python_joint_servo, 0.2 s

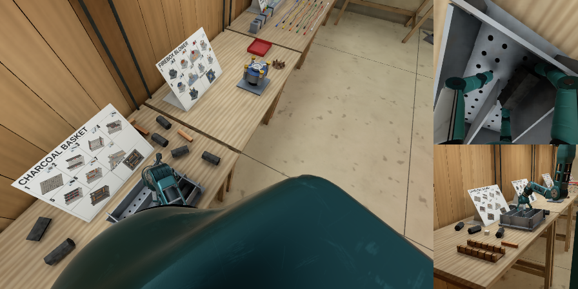R joints 12 0 102 19 -67 150, 436 -44 52, 0 0 -100, -96 -27 0, 95, tips 0 -35 152, 57 33 152, -57 33 152. Torso joints 830. Base. Camera 80 -45 850, 38 -35 -86, -67 -74 0
arm.servo_j([0.214, -0.007, 1.786, 0.330, -1.166, 2.620])
arm.gripper.move(0.095)
arm.move_thumb(0.000, -0.035, 0.152)
arm.move_index(0.057, 0.033, 0.152)
arm.move_middle(-0.057, 0.033, 0.152)
torso.move(0.830)
base.move(0.000, 0.000, 0.000)

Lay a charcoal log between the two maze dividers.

arm.servo_j([0.218, -0.006, 1.785, 0.333, -1.166, 2.615])
arm.gripper.move(0.091)
arm.move_index(0.052, 0.030, 0.153)
arm.move_middle(-0.056, 0.033, 0.153)
